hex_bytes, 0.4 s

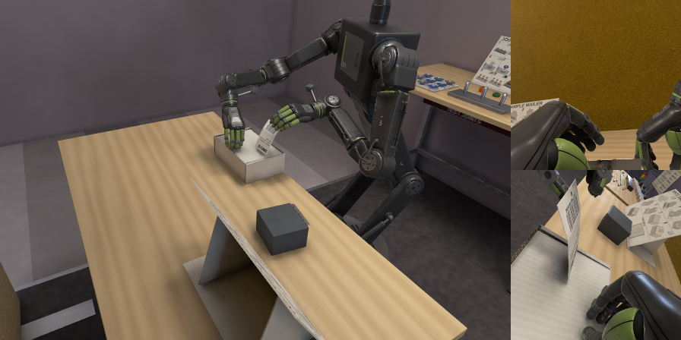R -49 632 1183, -2 100 -1, 32 -1 -95, 9, tips 16 35 123, 20 58 125, 4 61 125, -12 62 122, -28 64 109. L 88 534 1155, -80 59 -10, 39 64 66, 21, tips 16 -29 124, 21 -65 125, 5 -65 126, -13 -66 122, -28 -68 109. Base. Camera 729, 2 53 85, 100 -3 0

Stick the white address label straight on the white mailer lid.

800800800800800800DE980080080080880C80B80080080080080080080080080073B7787637767C47E4C7A7FE810801800800800800800800800800800800800800800800800
